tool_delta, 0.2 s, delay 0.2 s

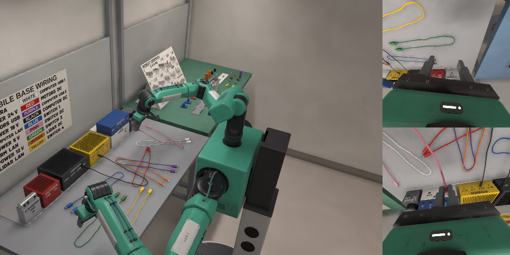R -207 1006 1550, -27 96 11, -37 1 -93, 10. L -299 1004 892, -30 91 27, -67 0 -74, 60. Base. Camera 1178, 5 53 85, 100 -9 0

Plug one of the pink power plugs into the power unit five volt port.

R492601514499500501490 L500500500500500500500 B500500500
